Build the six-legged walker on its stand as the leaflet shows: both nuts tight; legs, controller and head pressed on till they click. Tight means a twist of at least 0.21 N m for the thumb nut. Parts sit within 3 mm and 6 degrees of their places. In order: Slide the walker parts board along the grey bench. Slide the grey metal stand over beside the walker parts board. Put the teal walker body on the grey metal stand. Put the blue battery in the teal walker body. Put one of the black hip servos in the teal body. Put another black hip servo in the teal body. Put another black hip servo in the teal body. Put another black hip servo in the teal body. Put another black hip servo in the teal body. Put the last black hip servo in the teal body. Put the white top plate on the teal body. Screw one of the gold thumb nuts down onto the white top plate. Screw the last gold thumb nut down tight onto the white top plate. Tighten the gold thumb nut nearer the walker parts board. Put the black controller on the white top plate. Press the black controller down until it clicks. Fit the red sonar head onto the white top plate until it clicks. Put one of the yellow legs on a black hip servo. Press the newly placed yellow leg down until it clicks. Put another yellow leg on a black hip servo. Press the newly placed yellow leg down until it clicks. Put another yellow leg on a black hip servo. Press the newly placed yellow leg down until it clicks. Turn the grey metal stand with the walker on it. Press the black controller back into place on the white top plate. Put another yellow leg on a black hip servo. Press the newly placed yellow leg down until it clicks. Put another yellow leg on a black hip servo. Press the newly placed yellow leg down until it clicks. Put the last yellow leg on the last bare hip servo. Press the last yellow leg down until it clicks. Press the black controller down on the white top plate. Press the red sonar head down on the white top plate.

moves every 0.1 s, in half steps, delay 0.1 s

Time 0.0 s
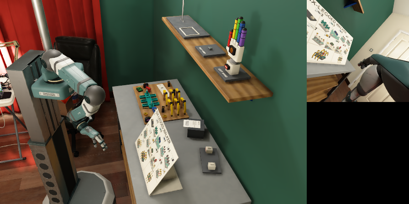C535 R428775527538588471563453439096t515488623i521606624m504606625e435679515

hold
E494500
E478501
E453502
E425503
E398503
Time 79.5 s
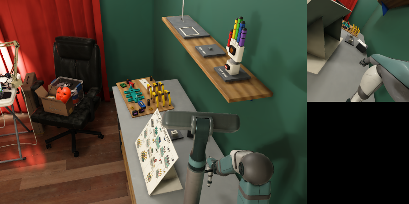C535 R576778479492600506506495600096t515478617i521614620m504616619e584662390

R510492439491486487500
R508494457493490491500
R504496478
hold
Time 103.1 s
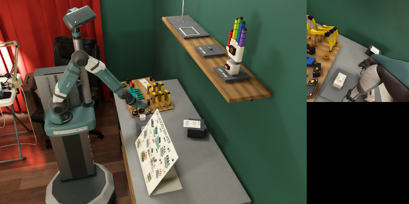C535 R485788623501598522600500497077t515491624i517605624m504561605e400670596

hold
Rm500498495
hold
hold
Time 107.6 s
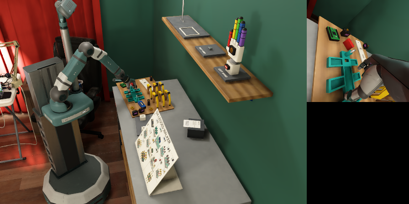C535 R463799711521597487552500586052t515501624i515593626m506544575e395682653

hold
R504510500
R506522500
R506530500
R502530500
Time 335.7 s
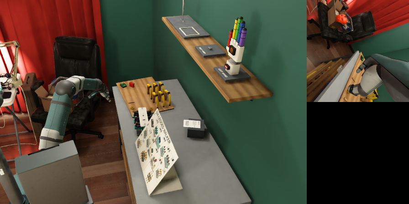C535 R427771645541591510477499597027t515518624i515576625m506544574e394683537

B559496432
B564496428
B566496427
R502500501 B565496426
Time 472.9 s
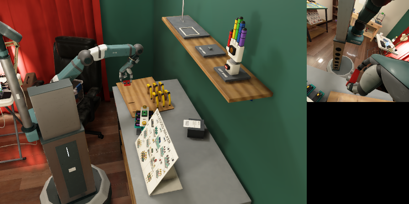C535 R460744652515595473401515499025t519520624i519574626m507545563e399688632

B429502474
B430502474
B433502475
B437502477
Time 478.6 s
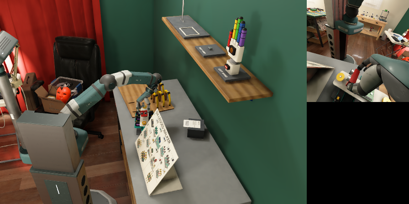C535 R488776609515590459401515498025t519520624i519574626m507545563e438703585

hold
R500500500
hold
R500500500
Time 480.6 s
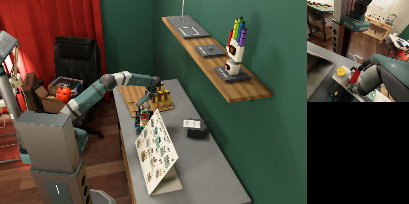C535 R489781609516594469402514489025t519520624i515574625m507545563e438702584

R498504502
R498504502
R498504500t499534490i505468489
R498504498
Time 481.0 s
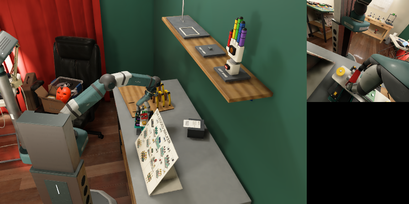C535 R488781610517593469402514489025t521519624i514573625m507545563e438702584

R500506496
R502506498
Rt498534489
R502506502
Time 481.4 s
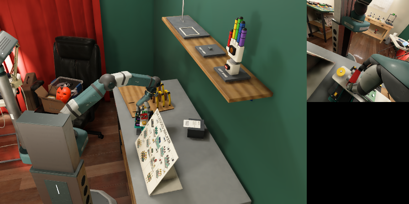C535 R488781609517594469402514489025t519519625i514573625m507545563e438702584

hold
hold
R500512500
R500518500t499533489i506467488
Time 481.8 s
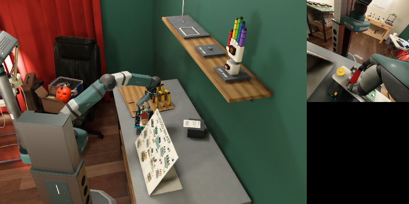C535 R488781609517594469402514489025t518519625i514573625m507545563e438702584

hold
R500518500
R502522500i503469489
R502528500t503536489i502470490
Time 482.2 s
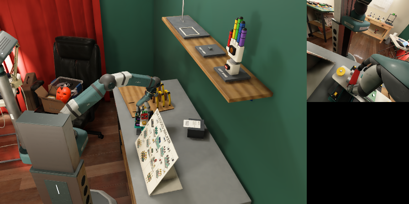C535 R488782609517594469402514489026t515517624i518571624m507545563e438702584

R502532502
R502534502
R502536500
hold
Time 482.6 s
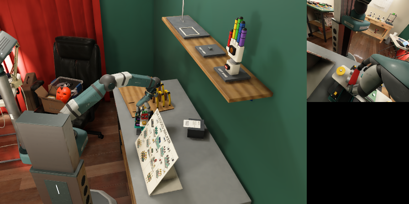C535 R488783609517593469402514489027t517516624i520570624m507545563e438703585

R502534500
R502532498500498502500
R502522498
R502514498
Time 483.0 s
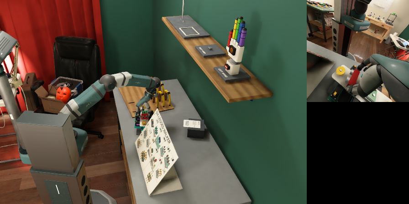C535 R488783610517594469402514488027t518515624i520569624m507545563e438703585

R502510498
R502508498
hold
hold
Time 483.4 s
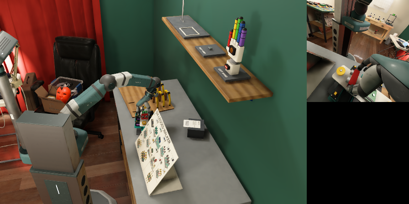C535 R488782609516594469402513488027t517516624i519571625m507545563e438703585

R500510500
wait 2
R500500500
R500492500
R500486500
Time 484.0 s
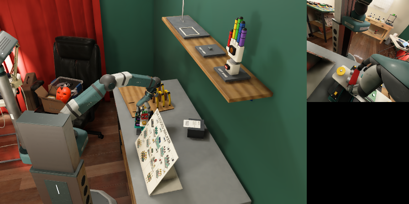C535 R488782609516594469402513488026t516517624i519571625m507545563e438703584

R500482500t505534490i501467488
R500488500
hold
Rt509534490
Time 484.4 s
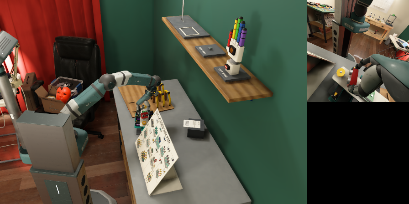C535 R488779609516594469402513488024t512518624i529570625m507545563e438701584

Rt513534490i489469487
hold
Rt514534490i494468487
Rt506535489i506470489
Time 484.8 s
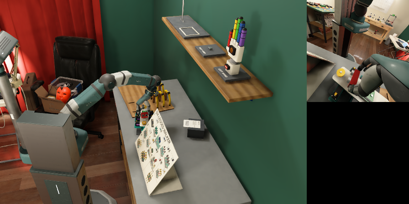C535 R488779609516594469402513488026t518517624i514572625m507545563e438701584

Rt500535490i506469489
Rt497534490
R500502500498504500500
R498502502494506499500
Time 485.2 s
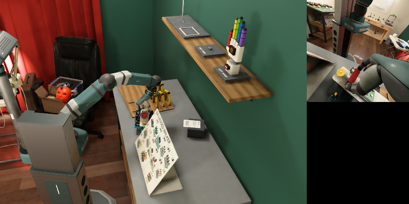C535 R488779609516594469402513488026t523518625i520572626m507545563e438701584

R498504502494508499500
R500504502494508499500
R500504500494508499500
R500502500494508499500
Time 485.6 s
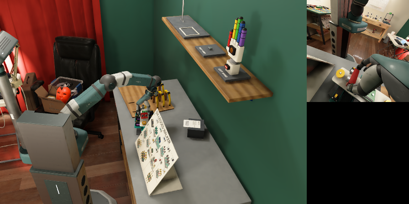C535 R488780609515592464401513493026t518518625i522572626m507545563e439703585

R500502500494508499500
R500504502492508499500
R500504502492508499500
R500504502494508499500
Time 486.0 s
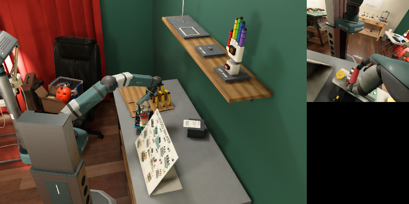C535 R488780609513590459401514498026t518518625i522572626m507545563e440706586

R498504500494508499500
R500504500494506499500
R500506500494506499500
R500510500494506499500
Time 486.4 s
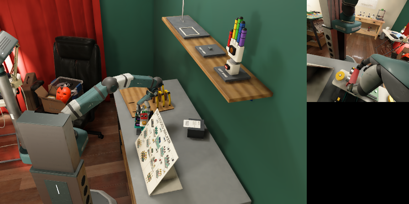C535 R488781609511588454401514503026t518518625i522572626m507545563e440709587

R502508500
R504504500
R502504498
R498504498
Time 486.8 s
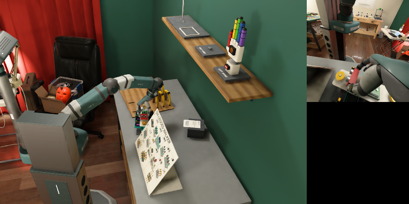C535 R488782609510587451401515505026t518518625i522572626m507545563e441711587

R496504498
R496504500t504534490i498467487
R496504501
R498504504
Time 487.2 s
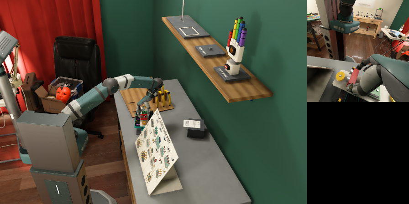C535 R488782609510587451401515505026t518518625i522572626m507545563e441710587

hold
R502504502
R504504502
R506504501
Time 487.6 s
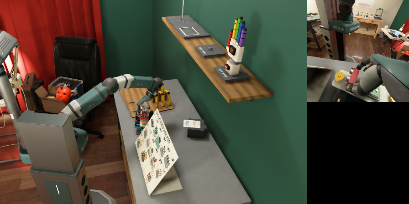C535 R488782609510586451401515505026t519518625i522572626m507545563e441710587

hold
R502504498
R500504498
R500504496
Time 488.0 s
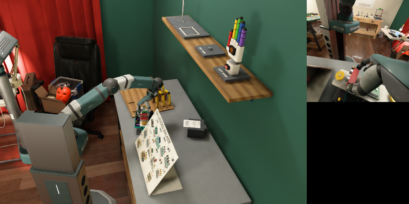C535 R488782609510587451401515505026t519518625i522572626m507545563e441711587

R498504498
hold
R498504502
hold
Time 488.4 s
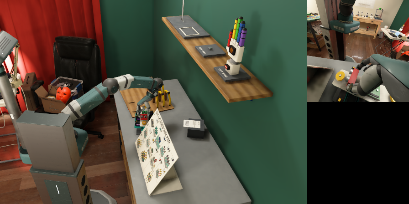C535 R488782609510587451401515505026t519518625i522572626m507545563e441710587

R498506502
R500506502
hold
R502506500
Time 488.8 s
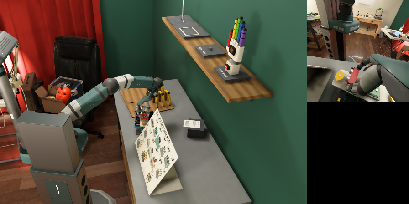C535 R488782609511587451401515505026t520517625i522572626m507545563e441710587

hold
R502506498
hold
R500506498t504535490
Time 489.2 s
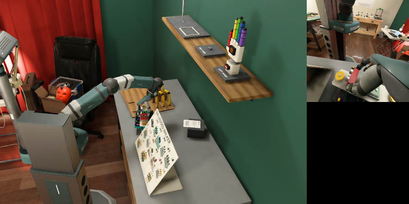C535 R488782609510587451401515505026t520517625i522572626m507545563e441711587

R500512498
R500516500
hold
R502516502
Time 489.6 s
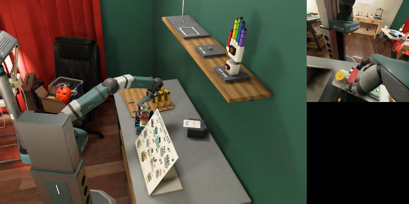C535 R488783609510587451401515505026t522517625i523571625m507545563e441711587

R502520500t500536489
R502526500t496537489i497470489
R502530500
R502534502
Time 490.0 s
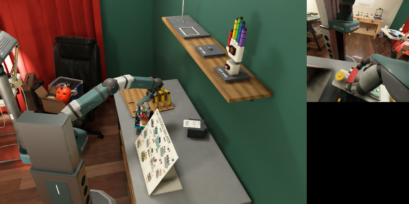C535 R488783609510587451401515505026t523517625i522571625m507545563e441711587

R502532502
R502520500
hold
R502516500
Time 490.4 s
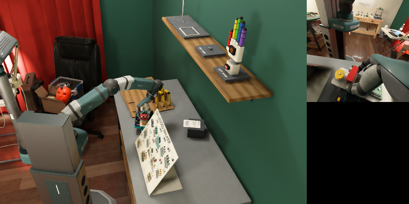C535 R488786609510587451401515505026t522517625i517571625m507545563e442712588

R502508500
R502498500
R502496500
R500496500
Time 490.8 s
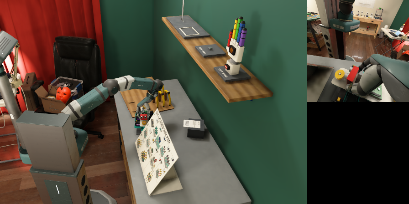C535 R488785609510587451401515505026t520517625i517572625m507545563e441712587

R500496500
hold
Rt503535489i503468488
hold
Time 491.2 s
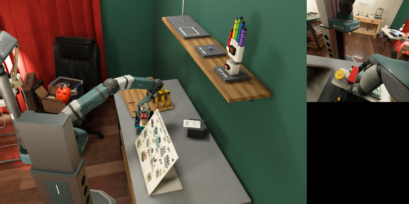C535 R488785609510587451401515505026t517518625i516572625m507545563e441711587

hold
R498490500
R500482500
R500478500
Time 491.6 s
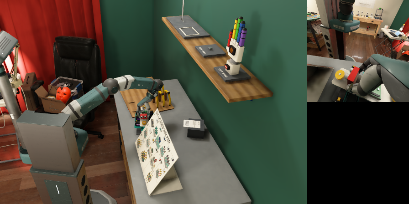C535 R488784609510587451401515505026t519518625i514572625m507545563e441711587

R500482500
R500490500
hold
R500500500
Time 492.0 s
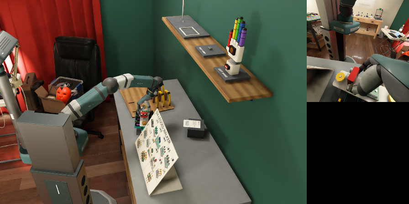C535 R488780609511587451401515505026t519518625i514572625m507545563e441709587

hold
hold
R500504502502496502500
R500508502504494502500
R500508502506492501500
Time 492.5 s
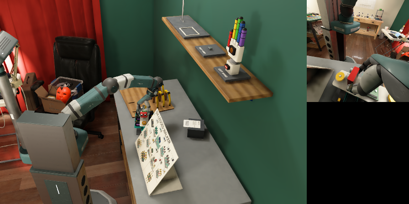C535 R488781609510587452401514504026t519518625i514572625m507545563e441710587

R500508502506492501500
R500508504506492501500
R500510504506492503500
R500512502506492503500
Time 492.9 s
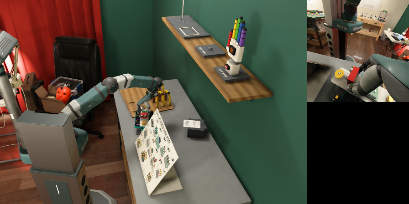C535 R488783610512589457401513499026t519518625i514572625m507545563e440709587

R500514502
R504508500502498500500
R506504501
R504502500
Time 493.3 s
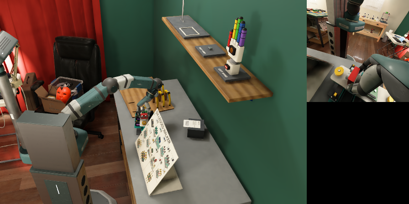C535 R488785611513590459401512496026t520518625i514572625m507545563e441710587

R500502504
R498502504
R496502501
R494502499
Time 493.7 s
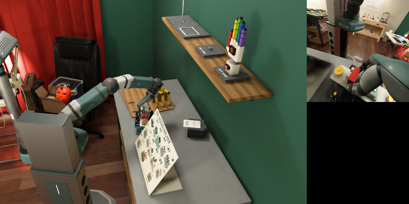C535 R488785611513590459401512496026t520518625i514572625m507545563e441710587

R494502497
R499502496
R503502494
hold
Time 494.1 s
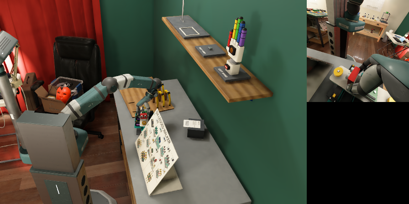C535 R488785611513590459401512495026t520518625i514572625m507545563e440709587

R504502497t499535489
R506504501
hold
R502502502
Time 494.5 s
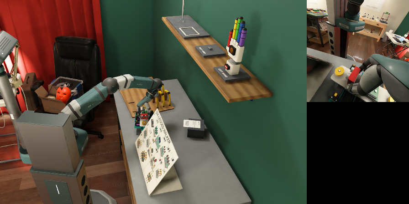C535 R488785610513590459401512496026t520518625i514572625m507545563e441710587

R501502504
R500504504
R498504502
R496502500
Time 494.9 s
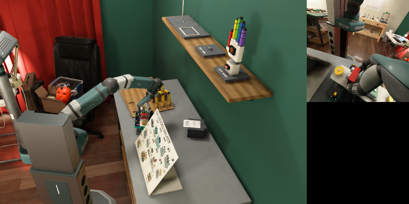C535 R488785611513590459401512496026t520518625i515572625m507545563e441710587

hold
R498504498
R500504496
hold
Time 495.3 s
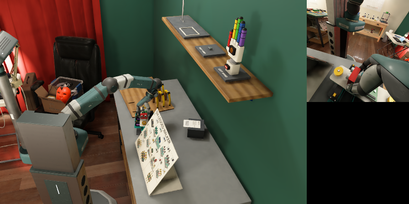C535 R488785611513590459401512496026t520518625i514572625m507545563e440709587

R502504496
R504504499
hold
Rt498535489
